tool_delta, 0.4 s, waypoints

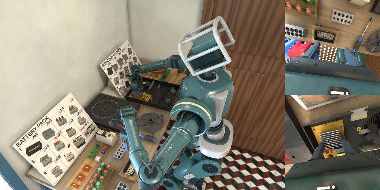R -81 1015 1248, 0 100 0, 41 0 91, 54. L -96 886 697, 0 100 1, 40 -1 91, 80. Base. Camera 1856, -3 64 77, 100 4 0

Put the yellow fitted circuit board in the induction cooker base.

R500500507500500500490 L500500500
